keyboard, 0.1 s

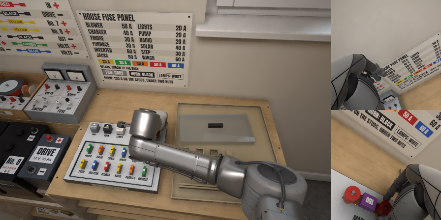R -57 650 440, 0 100 -1, 27 1 96, 18, tips 15 27 134, 16 75 136, 7 47 76, -11 44 69. L -247 92 437, 0 100 0, -2 0 -100, 104, tips 9 10 133, 25 -112 135, 7 -113 135, -11 -113 131. Base. Camera 711, -2 76 65, 100 3 0

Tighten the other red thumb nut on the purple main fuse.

R> s1 q11 middle 0 0 -2 L> d1
